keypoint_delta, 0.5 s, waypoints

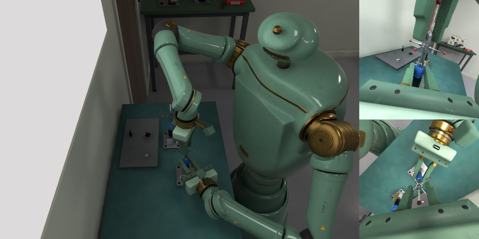R 15 723 599, 0 100 0, -39 0 -92, 31. L 14 803 600, -48 10 87, 88 0 48, 24. Base. Camera 895, -1 70 71, 100 1 0

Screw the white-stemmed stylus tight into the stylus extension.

R500475500502500504498500496 L500500498514500508486500492 B500500500
